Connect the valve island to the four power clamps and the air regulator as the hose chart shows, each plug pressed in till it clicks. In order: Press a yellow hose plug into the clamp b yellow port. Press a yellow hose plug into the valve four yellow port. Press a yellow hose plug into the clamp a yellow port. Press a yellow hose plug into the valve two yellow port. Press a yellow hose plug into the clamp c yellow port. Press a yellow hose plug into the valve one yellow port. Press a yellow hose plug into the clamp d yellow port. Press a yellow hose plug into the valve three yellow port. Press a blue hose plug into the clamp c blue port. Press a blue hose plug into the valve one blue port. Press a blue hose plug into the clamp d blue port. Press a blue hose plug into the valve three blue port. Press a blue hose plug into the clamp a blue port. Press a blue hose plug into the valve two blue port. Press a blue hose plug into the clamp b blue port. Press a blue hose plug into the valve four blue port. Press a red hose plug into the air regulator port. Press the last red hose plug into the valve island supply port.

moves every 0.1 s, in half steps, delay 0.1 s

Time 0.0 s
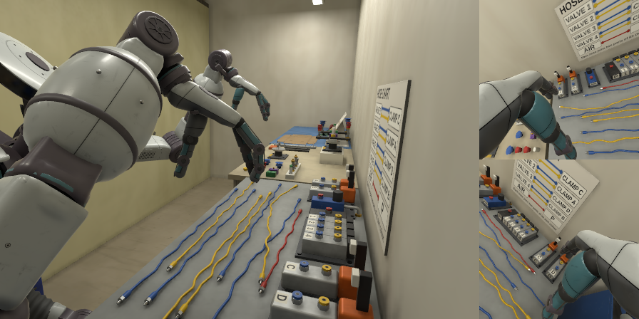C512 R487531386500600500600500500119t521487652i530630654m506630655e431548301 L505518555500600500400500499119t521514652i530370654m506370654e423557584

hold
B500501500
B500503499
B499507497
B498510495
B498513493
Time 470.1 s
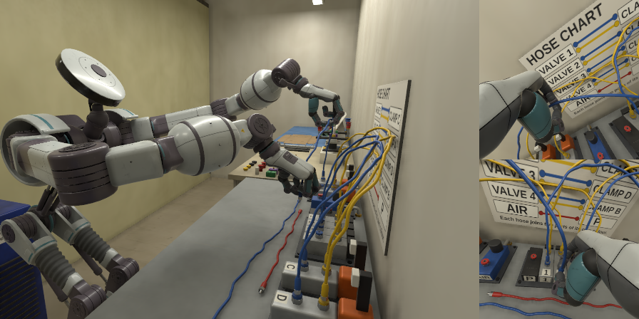C512 R549573463520594529582500443000t525543633i528570635m509556579e418537401 L580523510524597492408525530000t524450634i528435636m509445579e477519609

R559516482 L542516481
R551514467501500498500 L539514479
R532516460 L534510482e505496466
R515518463t500511495i501489494e496508494 L528508486
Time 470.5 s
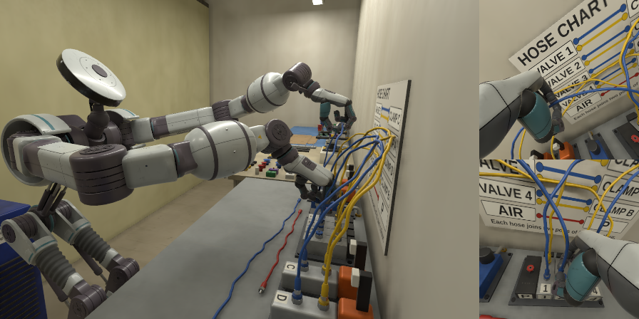C512 R558576457520593530583501444000t525543633i528570635m509556579e423540405 L587526507524597492408525530000t524450634i528435636m509445579e479519600

R504520476e492504491 L520504490
R501516490 L515504494
R501518498 L509506497
R500514500 L508504496
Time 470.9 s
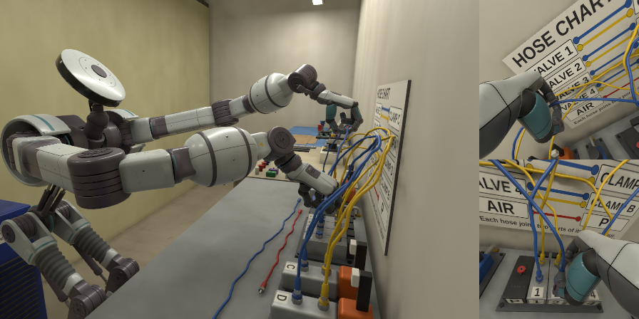C512 R559580454520593529582500443000t524543633i527571636m509556579e422541404 L591527505524597492408525530000t524450634i528435636m509445579e479519597

R500512500 L506502496
R500508500 L505500497
R500506500 L505500497
R500508500 L504502499
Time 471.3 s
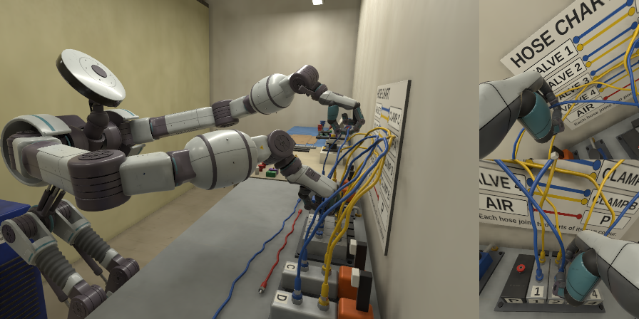C512 R559582454521593529582500443000t524543633i527571635m509556579e422542404 L592528504524597492408525530000t524450634i528435636m509445579e479519595

R500508500
hold
hold
hold
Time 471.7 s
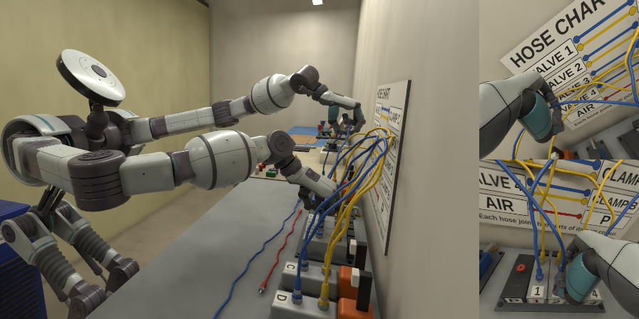C512 R559582454521593529582499443000t524543633i527571635m509556579e422542404 L592528504524597492408526530000t524450634i528435636m509445579e479519595

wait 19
R500510500
R500512500t502513494i503486493
R500518500t502514493i503485492
R500524500
R499528502
R497526501t502514494
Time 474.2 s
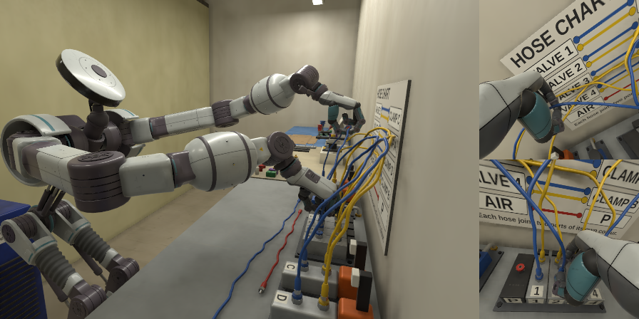C512 R559583454521593529582499443000t524544632i527571636m509556579e422544404 L592528504524597492408526530000t524450634i528435636m509445579e479519595

R499528502
R501524503
hold
R499520502
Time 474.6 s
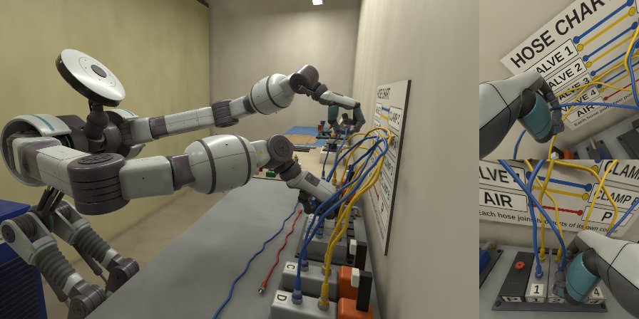C512 R559585454521593529582499443000t524544632i527571636m509556579e421544404 L592528504524597492408526530000t524450634i528435636m509445579e479520595

hold
hold
R499512502
R499506502
R499502502
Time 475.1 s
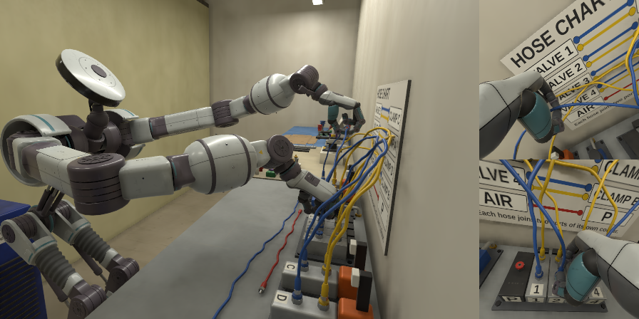C512 R559585454521593529582499443000t524544632i527571636m509556579e421544404 L592528505524597492408526530000t524450634i528435636m509445579e479520595

R499498502
R499496502
hold
hold
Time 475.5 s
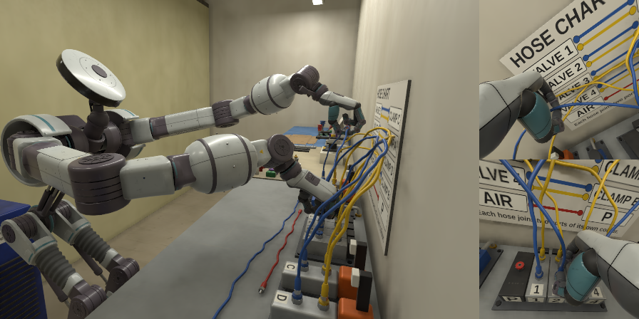C512 R559585454520594529582500443000t524544633i527571636m509556579e422544404 L592528504524597492408526530000t524450634i528435636m509445579e479519595

R499492502t502512494i503486492m500499501 Lt501496499i501503499m500500501
R499486502t501505497i501495495m500499506 L497500501501500503500t498510506i498489506m500501506
R498474499t500496500i499504498m500497510e500482500 L496500501501500504500t498524510i495471511m500499509
R497462497t500493501i498508499m500500509e497476497 L496498501503500505500t497529510i495473509m500501512
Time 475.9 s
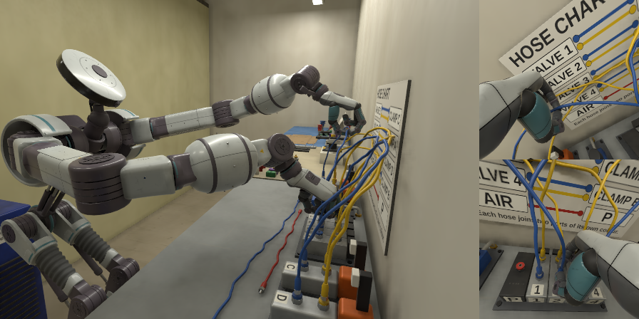C512 R559583454520593529582500443000t524544633i527572635m509555584e422543404 L592528504523597493408524530003t522458639i526425642m509445584e479519595

R495456496t501493501i499508500m499501508 L493498502502500507500t498525507i496475506
R495462496t500495501i499505501m499501506 L493502502503500509500t498515504
R496452492t500499500 L496502501503500509500
R495448490 L495502503503500509500
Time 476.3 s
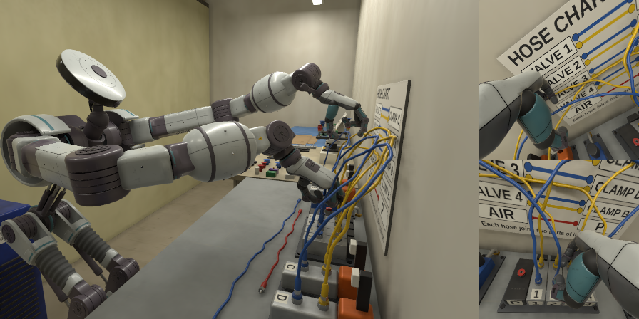C512 R558572453521593529582500443009t524537633i526579635m508555593e421538404 L591528505517598495406518531040t520483647i522400648m509446592e479518592

R494448492e496470499 L492500504504500512500
R495452496 L491496503504500512500
R492470499 L494478500t502500499
R489490501 L499458502
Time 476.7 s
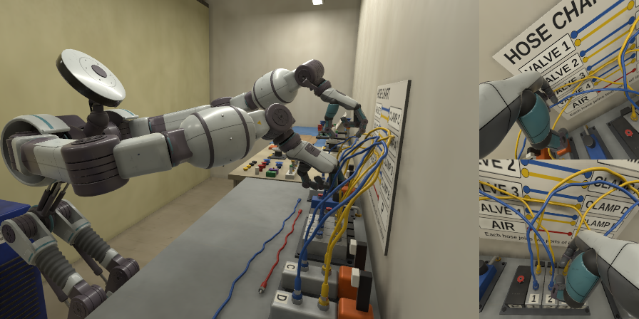C512 R557563452521593529582500443009t524538633i526579635m508555593e420533403 L589527506510599497406510531041t520484647i522400648m509446592e479516588

R484496503 L497430501
R480494504 L487414502
R475492504 L456424513e488460523
R473490506 L428448524e491480571
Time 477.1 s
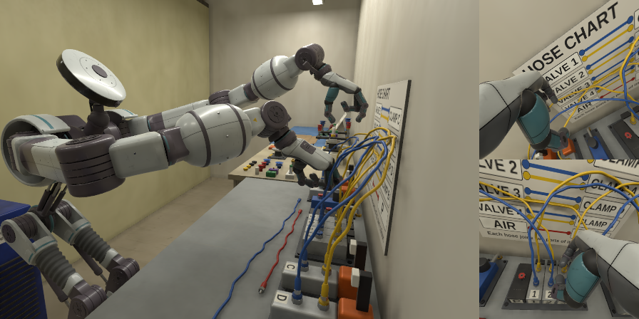C512 R553562452521593529582500443009t524538633i526579635m508555593e418533401 L584511506510599497406510531041t522484646i522400648m509446592e477507586

R469490511 L412484536501504498500e492504605
R468490513 L405514538498508499500e490520619
R465494509 L406538536498514499500
R465492509 L409550533498518499500
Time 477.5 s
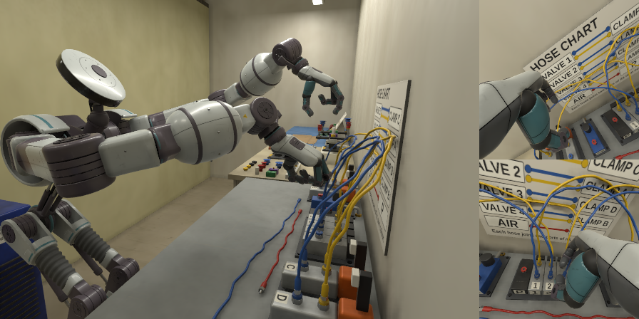C512 R545559455521593529582499443009t524538633i526579635m508555593e414532397 L562513515513599495409514538041t522484646i522400648m509446592e474511611

R465496509 L416566531497516501500
R467496510 L427576530499510502500
R470498509e485492487 L437586530e481544576
R474498508e487490489 L444590528499502504500e479542569
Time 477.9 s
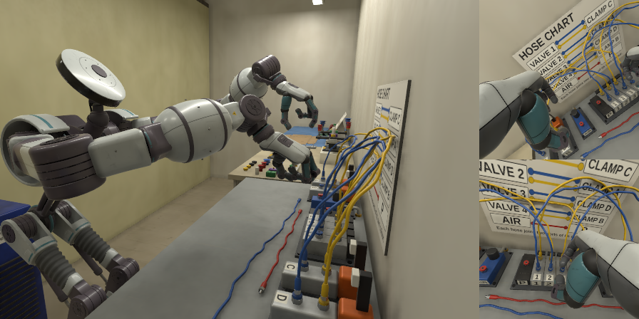C512 R538559457521593529582499443009t524538633i526579635m508555593e410532393 L547529521514599494411515543041t522484646i522400648m509446592e470522630

R477496507 L447588526e479538563
R481496506 L451582526
R486498504 L461566521
R488498504 L472546514
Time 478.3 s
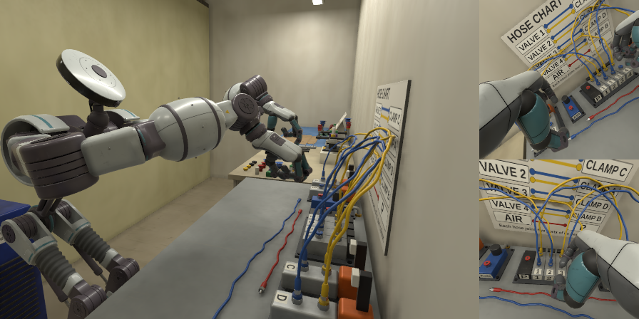C512 R534558459521593529582500443009t524538633i526579635m508555593e408531392 L538544526513599494411515543041t522484646i522400648m509446592e466530642

R493500502 L485526506
L496508501
hold
hold
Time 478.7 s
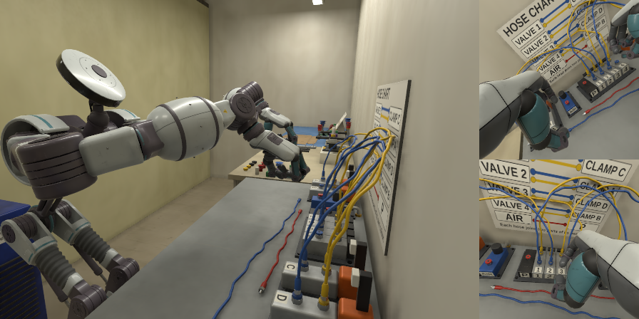C512 R533558459521593529582500443009t524538633i526579635m508555593e408531391 L537546526513599494411514544041t522484646i522400648m509446592e465531643

hold
hold
R495516503495496503500 L499522508501506503500t501497494i501504494
R491536503488490504500 L499546515503510503500t502493488i502507488
R487554506481486506500e500506500 L501568523504514506500t502490488i502509488e487524525
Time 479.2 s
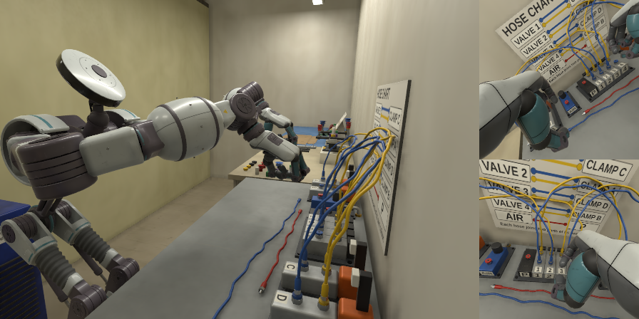C512 R532560459519594527584499445009t524538633i526579635m508555593e408532391 L536549527511599494412513546038t522482643i523403645m509446592e464534645

R482564509478484508500e504506501 L501578528504518508500t501490492i502509493e481526532
R478570509476482509500e502508501 L498586531506520508500t501490497i502510498
R478574508476482509500e507512504 L498590531506520508500i501505500
R480568508478482508500e505508504 L499584529504520508500t501495500i501505500
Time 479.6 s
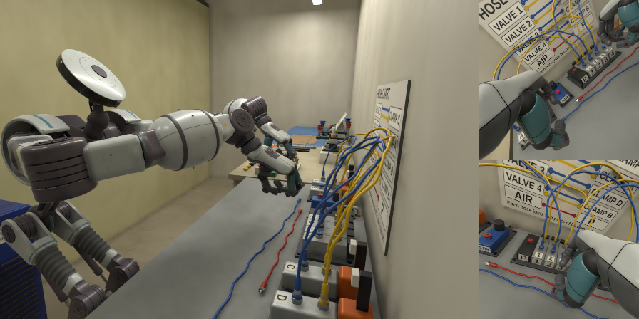C512 R528575460511599513590496457009t524538633i526579635m508555593e409534392 L536567533506600497419506558019t524470633i525414635m509446592e461540651

R483562507478484508500e505508504 L499576527504518508500t500499500i500503500
R485546506484488505500 L499558521502514507500
R491534503488492504500 L499542515503510505500t500499500
R496518501 L499522508t500501500i500502500
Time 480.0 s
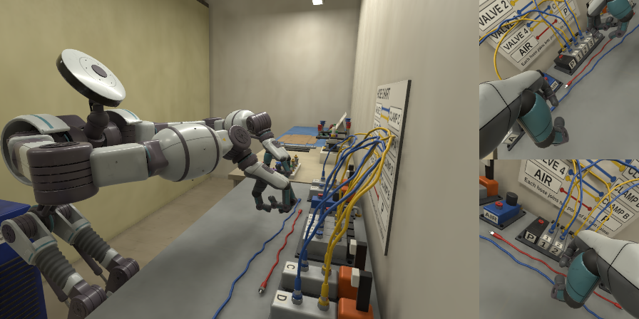C512 R524588461505600499594495468009t524538633i526579635m508555593e410536392 L536583539500600500427500568015t524467633i526418635m509446592e459545654

R497504501 Lt500498499i500504499m500500498
Lt500499500i500499500m500500501
Li500499500
hold
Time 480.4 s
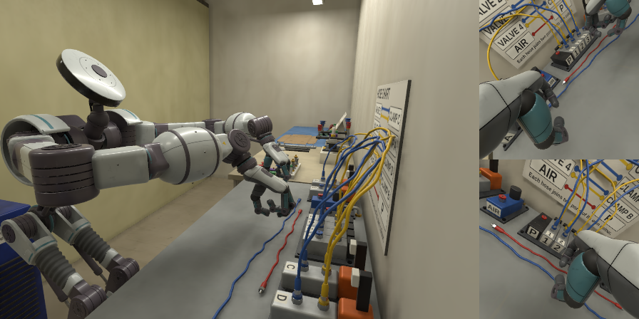C512 R524588461505600498595495468009t524538633i526579635m508555593e410536392 L535584539500600500427500568013t524465633i526419635m509446593e458545654

hold
R511514506500504500500t500504500i500496500
R519528513500510500500t500502499i500498499m500500499
R524542517500512500500t501505498i501495498m501500497 L502500501
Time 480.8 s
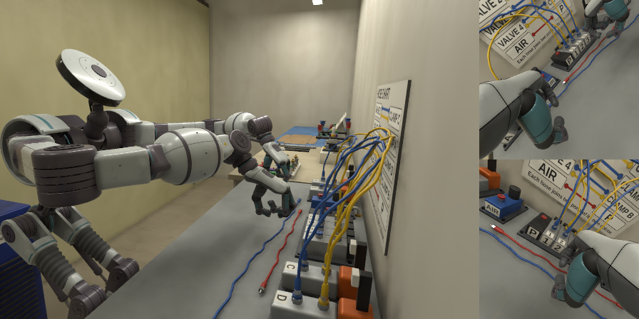C512 R526591462505600498593495465005t524540633i526577635m508555593e412537395 L535583539500600500427500568013t524465633i526419635m509446593e458545654

R524546517500512500500t500501500i500498500m501500500e527514526
R519546513500510500500t500501500i500498500m500499500
R510538508t501503499i501496499m500500497
R503530503t500500501i500500501m500500501
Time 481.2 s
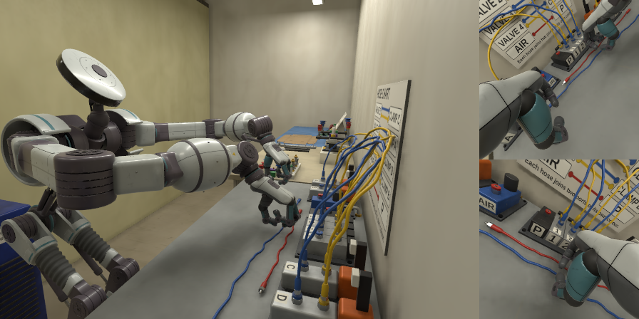C512 R530601465504600498591495459002t524542632i527574635m509554592e417541399 L536584539500600500427500568013t524465633i526419635m509446593e458545654

R502520501t500501500i500498500m500500501
R500510500500502500500t499498501i499502501
R500504500
L500500500
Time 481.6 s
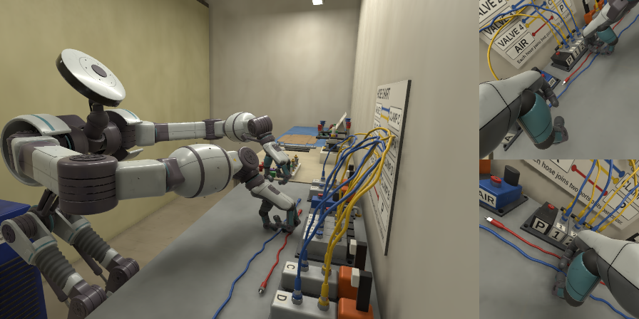C512 R530603465504600498590495458002t524542633i527574635m509554593e417543400 L536583539500600500427500568013t524465633i526419635m509446593e458545654

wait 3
Ri500501501
Rt500504500i500497500
Rt500505500i500496500
R500504500i500495500
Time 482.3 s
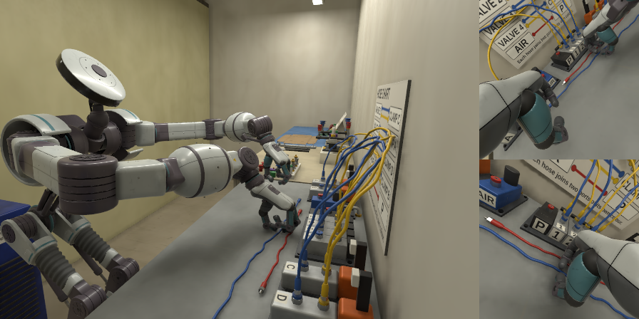C512 R530603465504600498590495458000t524544633i527573635m509554593e417543400 L536583539500600500427500568013t524465633i526419635m509446593e458545654

R500504500t500504500i500495500
Ri500495500
Rt500503500i500495500
Rt500503500i500495500
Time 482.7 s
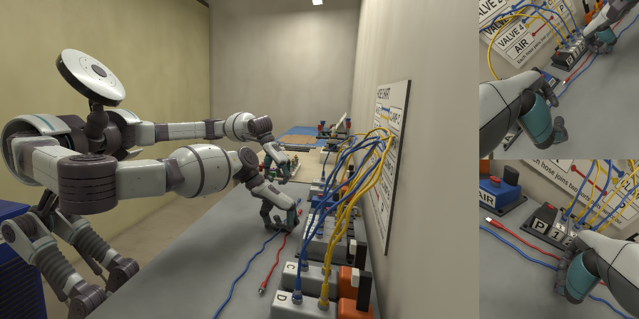C512 R530603465505600498590495458000t524548634i527568636m509554593e417543400 L536583539500600500427500568013t524465633i526419635m509446593e458545654

Rt500504500i501495499
Rt500504500i500499500
R499504502t500501499i500498499
Rt501503498i501495498m500500498
R500504500t501504497i501493497m500499496
Ri501494497
Rm500500496
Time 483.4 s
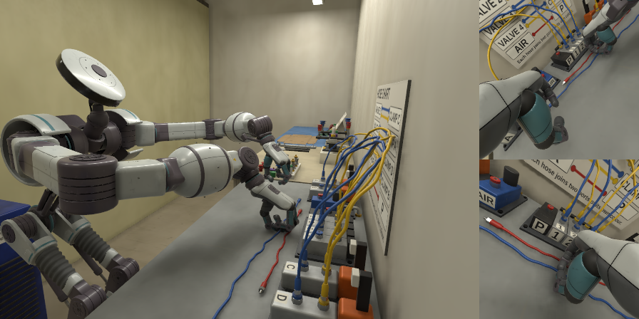C512 R530603465505600498590495458000t524548634i527567636m509553589e417543400 L536584539500600500427500568013t524465633i526419635m509446593e458545654

Rm500500496
Rm500500496
Rm500500496
R500498500t501507497i501493496m500500496
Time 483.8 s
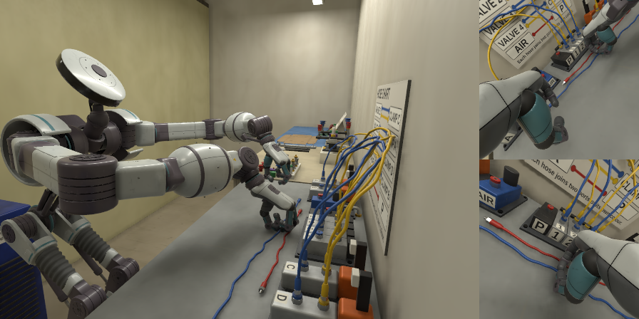C512 R530603465504600498590495458000t524548634i527567636m509554585e417543400 L536583539500600500427500568013t524465633i526419635m509446593e458545654

R500488500t501508496i502491495m500500496 L499500497
R497472501 L499500496
R495456503500498500500m500501497 L497500495
R491444503 L497500495
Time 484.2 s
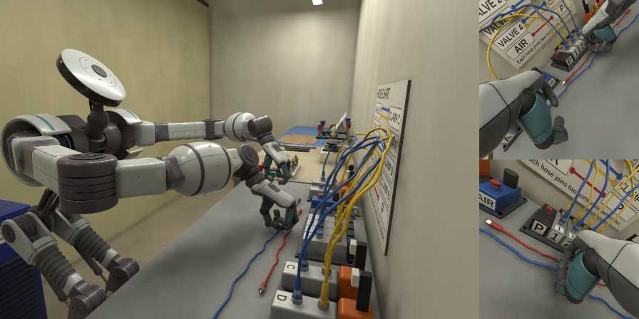C512 R529597465504600498591495458000t524548634i528567636m509554580e417541399 L535584538500600500427500568013t524465633i526419635m509446593e459545654

R488434504500496500500m500502498e495466496 L497500495
R485424508e493458496 L498500493
R480412508500496500500e489452494 L496500492
R478406509500494500500e487454494 L496500492
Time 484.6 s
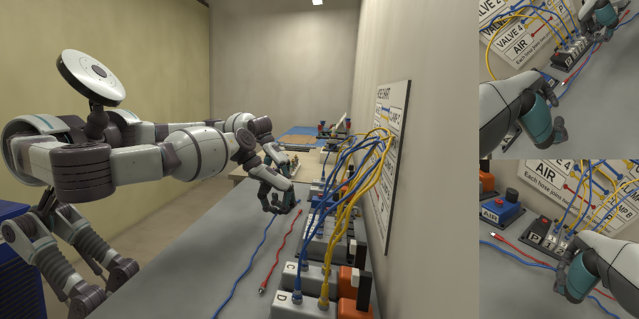C512 R527584466505600498592495460000t524548634i528567636m509556579e415532398 L535584537500600500427500568013t524465633i526419635m509446593e459545653

R476404509500494500500e489454496 L497500491
R476406509499494502500e490454499 L497500491
R478406508499494502500e490454499 L498500493
R480412508500494500500e489458501 L498500493
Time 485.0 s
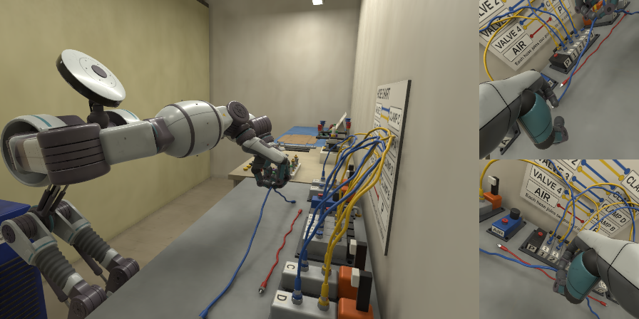C512 R521560468505600498593494465000t524548634i528567636m509556579e412522397 L534583535500600500427500568013t524465633i526419635m509446593e460545652

R481422506500494500500e491464501 L498500493
R484434505e491468501 L497500495
R488444504500498500500 L499498496
R490462505499498502500 L499504497
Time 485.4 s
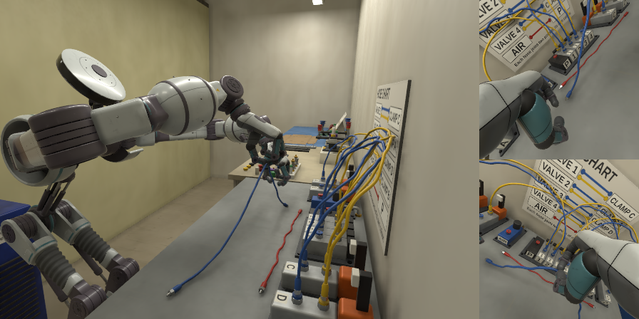C512 R518547469506600498594494468000t524548634i528567636m509556578e411516397 L534584534500600500427500568013t524465633i526419635m509446593e461545651

R495470503 L501498496
R497482501500498500500 L499500497
hold
R498498499
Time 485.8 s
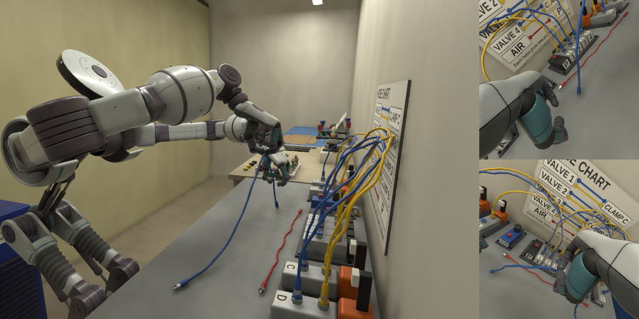C512 R516541470505600498595494469000t524548634i528567636m509556579e410514398 L534583533500600500427500568013t524465633i526419635m509446593e461545651

hold
hold
hold
hold
